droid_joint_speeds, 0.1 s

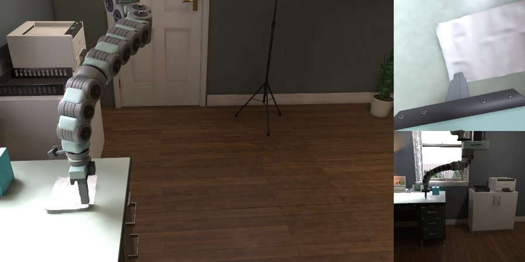R joints -38 27 30 -5 12 -21 -121, 707 -71 776, 6 1 -100, -99 -9 -6, 0. Torso joints 301. Base. Camera 1656 231 1565, -87 6 -49, 5 100 2

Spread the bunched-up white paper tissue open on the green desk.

[0.17, -0.06, -0.21, 0.09, -0.05, -0.08, 0.33, 1.00, -0.006, 0.000, 0.000, 0.00]
